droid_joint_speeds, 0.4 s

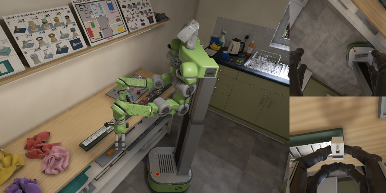R joints -6 -16 76 39 138 135 -85, 468 -116 948, -15 13 -98, -73 -68 2, 15, tips 18 -15 146, 18 16 146, -18 5 141, -18 -5 141. L joints 29 3 95 20 72 -162 133, 480 422 1146, 0 0 -100, 0 -100 0, 126, tips 18 74 147, 18 -74 147, -18 -74 147, -18 74 147. Torso joints 811. Base. Camera 411 1206 2068, -6 -80 -60, -100 4 5

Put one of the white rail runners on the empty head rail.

[-0.30, 0.42, -0.35, -0.15, 0.13, -0.16, 0.14, 1.00, 0.000, 0.000, 0.000, 0.000, 0.000, 0.000, 0.000, 0.000, 0.000, 0.000, 0.000, 0.000, 0.00, -0.01, 0.01, 0.00, 0.00, 0.00, 0.00, 0.00, 0.000, 0.000, 0.000, 0.000, 0.000, 0.000, 0.000, 0.000, 0.000, 0.000, 0.000, 0.000, 0.001, 0.000, 0.000, 0.000]
